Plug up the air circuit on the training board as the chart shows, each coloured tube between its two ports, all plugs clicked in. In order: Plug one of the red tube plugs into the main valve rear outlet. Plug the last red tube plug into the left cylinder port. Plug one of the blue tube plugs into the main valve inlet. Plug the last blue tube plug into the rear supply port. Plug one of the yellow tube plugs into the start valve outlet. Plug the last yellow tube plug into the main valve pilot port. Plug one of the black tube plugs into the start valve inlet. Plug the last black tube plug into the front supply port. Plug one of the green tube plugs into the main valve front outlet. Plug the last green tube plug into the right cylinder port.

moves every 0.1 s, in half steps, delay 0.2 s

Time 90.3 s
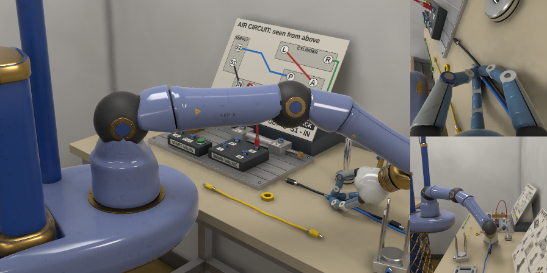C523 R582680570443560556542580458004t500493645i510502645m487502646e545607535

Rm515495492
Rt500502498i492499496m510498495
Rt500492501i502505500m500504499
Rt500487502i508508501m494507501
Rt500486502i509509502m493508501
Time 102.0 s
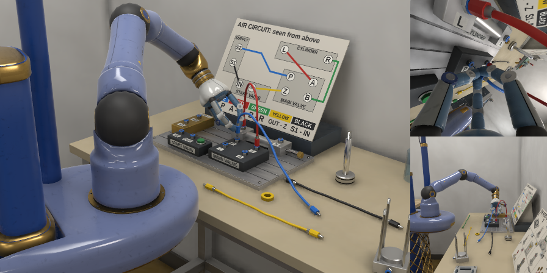C523 R522662639554570453547429448002t500495644i510503645m488504645e457582604

R500508500
R500506500
Ri491496495
Rt500504498i490495494m510496495
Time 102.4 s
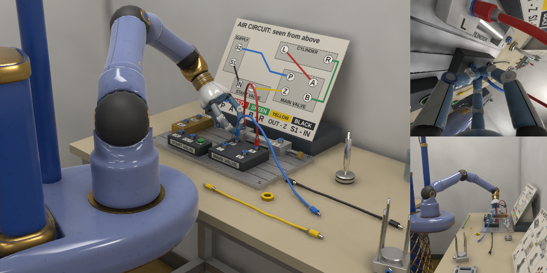C523 R522664640555570453547429448002t500495644i510504645m488505645e457582604

Rt500505497i488494493m511495494
Rt500507496i487493492m513494492
Rm513495493
R500504500
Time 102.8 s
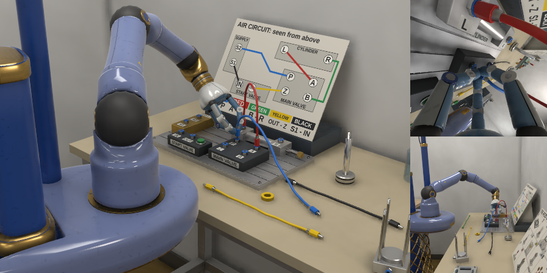C523 R522664640555570453547428448002t500496644i510504645m488504645e457582604

R502508499
Ri486494492
hold
Rt500506497
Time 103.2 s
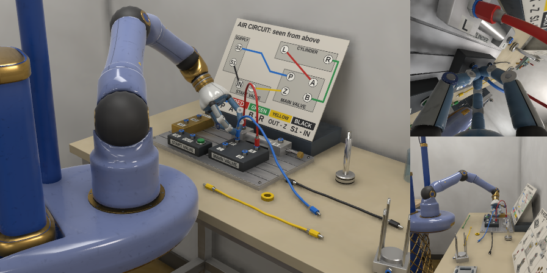C523 R522665640555570453547428448002t500496644i510504645m488505645e457583605

hold
hold
R502506499t500506496
R502510499
R502512499
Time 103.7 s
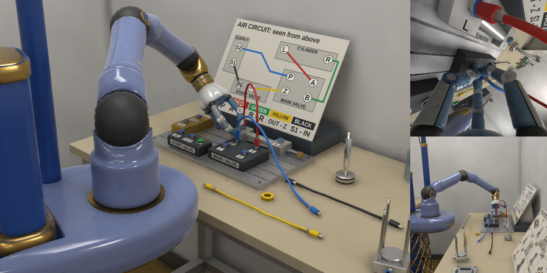C523 R522665640555570453547429448002t500497644i510504645m488505645e457583605

R502516499m513494492
R502518499t500506497i485492491m514493492
R502516499i484492490m515493491
R502512499t500506496
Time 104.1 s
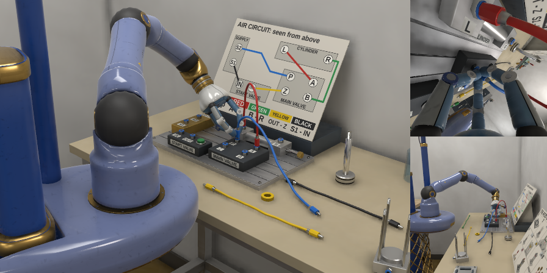C523 R522666640555569453547428448001t500498643i509505645m489505645e457584605

hold
Rt500505497i485492491m514493492
hold
Rt500504498i488493493m511494494
R502504496t500501499i496498498m504498498
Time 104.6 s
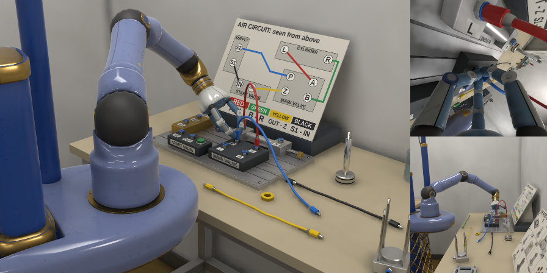C523 R522667640555569453547428448001t500498643i509505645m489506645e457585605

R502498496500500503500t500499500i501500500m499500500
R503490497505502509500t500499500i501501500m499501500
R503482497512504514500t500501499i499500500m500501500
R503472497517504520500t500500499i500501500m500501500
R503466497518504524500t500497499i503503500m497503500
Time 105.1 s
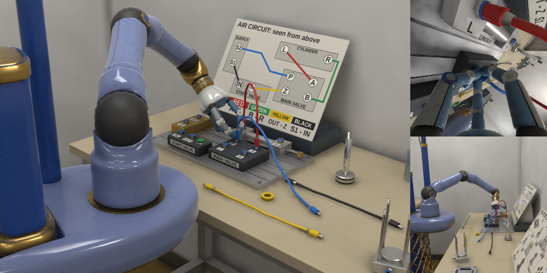C523 R522666640552572454549431447004t500496643i511505645m487505645e459581604

R503468497519504526500t500487501i508506500m492507500
R502472499518504524500t500491503i504503501m496504501
R500478497513502518500t500489503i504503501m495504501
R500484497509502513500i501501501m499501501
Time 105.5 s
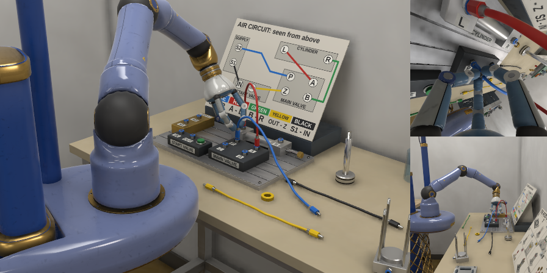C523 R522660639538585463557448437017t500489643i516509646m483509645e465569598

R502490499507502508500t500495501m500500501
R502496499m501499500
hold
Rm501499500
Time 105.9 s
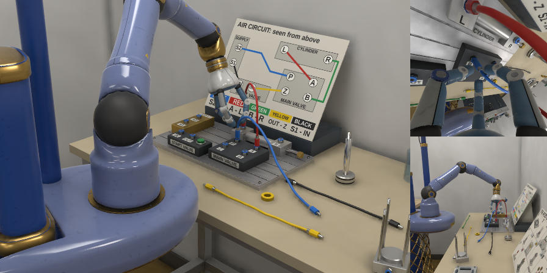C523 R522657639530590469561456433025t500481646i518510647m481511647e467565596

R500502500
R503510500
R506518498
R507522496
